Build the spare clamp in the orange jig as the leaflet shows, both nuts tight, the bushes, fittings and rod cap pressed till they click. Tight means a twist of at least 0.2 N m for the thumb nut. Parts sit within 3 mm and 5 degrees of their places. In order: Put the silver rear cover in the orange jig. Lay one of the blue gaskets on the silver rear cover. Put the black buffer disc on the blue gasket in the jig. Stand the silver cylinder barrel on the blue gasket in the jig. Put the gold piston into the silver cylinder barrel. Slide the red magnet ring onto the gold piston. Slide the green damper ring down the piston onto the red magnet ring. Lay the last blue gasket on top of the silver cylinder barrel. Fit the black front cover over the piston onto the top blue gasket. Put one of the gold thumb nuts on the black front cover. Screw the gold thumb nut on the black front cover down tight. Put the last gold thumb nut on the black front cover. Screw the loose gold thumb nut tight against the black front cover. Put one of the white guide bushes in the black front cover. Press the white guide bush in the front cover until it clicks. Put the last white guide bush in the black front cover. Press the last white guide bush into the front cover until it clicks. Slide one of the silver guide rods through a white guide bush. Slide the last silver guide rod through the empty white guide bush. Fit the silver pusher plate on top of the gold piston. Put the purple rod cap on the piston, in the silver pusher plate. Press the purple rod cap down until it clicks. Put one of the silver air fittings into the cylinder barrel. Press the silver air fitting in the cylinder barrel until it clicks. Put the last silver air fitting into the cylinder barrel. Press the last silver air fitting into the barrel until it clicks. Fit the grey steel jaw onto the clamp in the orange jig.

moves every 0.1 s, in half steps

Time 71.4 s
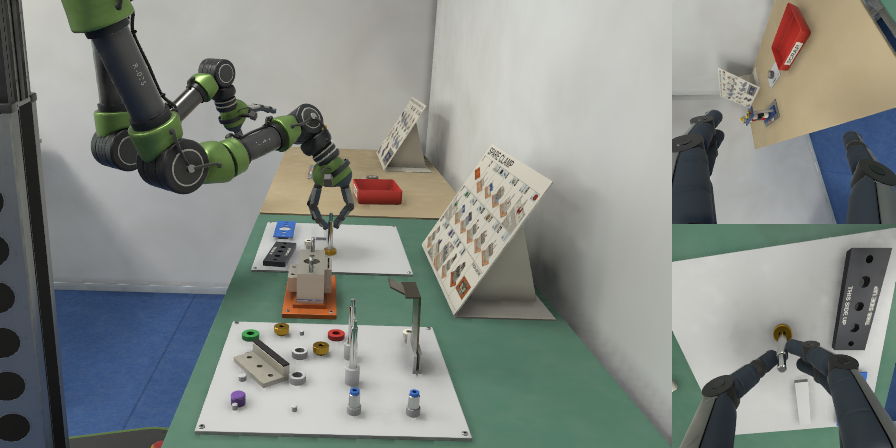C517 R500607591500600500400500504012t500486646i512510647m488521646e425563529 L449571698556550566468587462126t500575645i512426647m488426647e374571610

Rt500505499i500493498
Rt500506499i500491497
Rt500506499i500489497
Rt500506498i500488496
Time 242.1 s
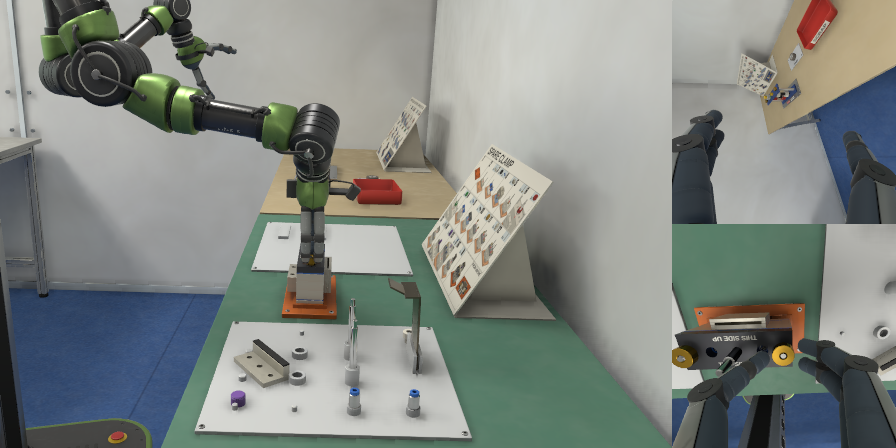C517 R491599513501600499505499400031t500476645i512523646m488523646e408522505 L419531706556550566468587462126t500575645i512426647m488426647e344530619

R498496500501358504500
R496496501501358504500
R498496500501358504500
R496496501500360502500
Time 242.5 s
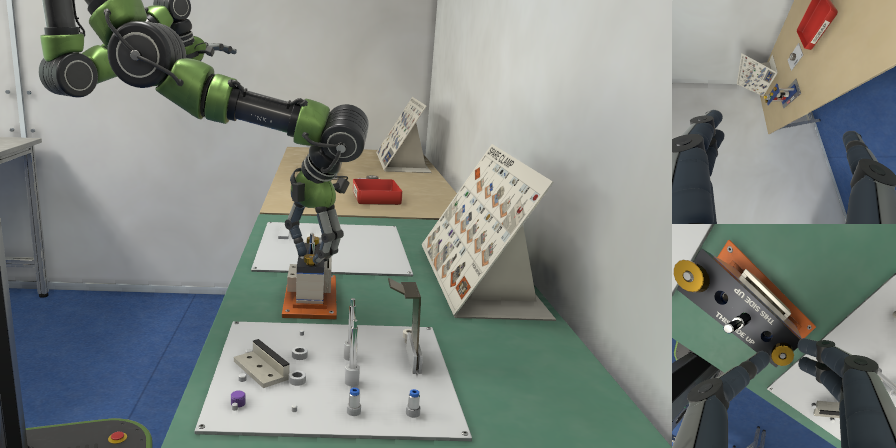C517 R491599513501600500581499441031t500476645i512523646m488523646e422514506 L419531706556550566468587462126t500575645i512426647m488426647e344530619

R496496501498360502500
R496498501498358502500
R496498501498358502500
R496498501498358502500
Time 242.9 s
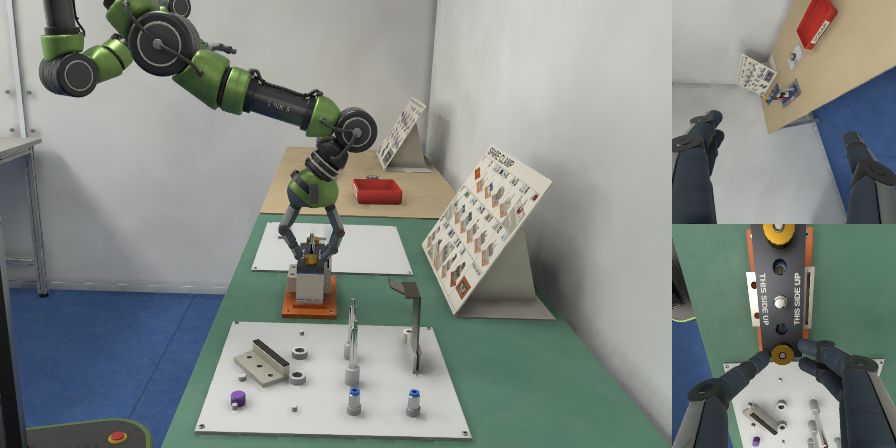C517 R491598513501600501599499515031t500476645i512523646m488523646e428510511 L419531706556550566468587462126t500575645i512426647m488426647e344530619

R496498501498358500500
R496498501496358501500
R496496499498358500500
R496498499498358500500
